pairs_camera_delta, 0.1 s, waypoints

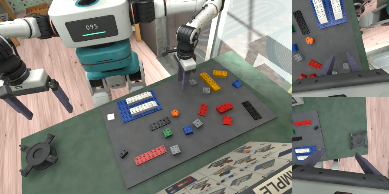R -326 50 627, 11 63 77, -99 16 0, 128. L 173 -66 878, 9 63 77, -25 -74 63, 48. Base. Camera 718, -10 -63 -77

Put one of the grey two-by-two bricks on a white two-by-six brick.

R: position x=+0 y=+0 z=+0 rotation rx=+0.0 ry=-0.1 rz=+0.1 | L: position x=+59 y=-28 z=+25 rotation rx=+0.2 ry=+1.9 rz=+1.5 | base forward=+0 left=+0 turn_left=-0.1
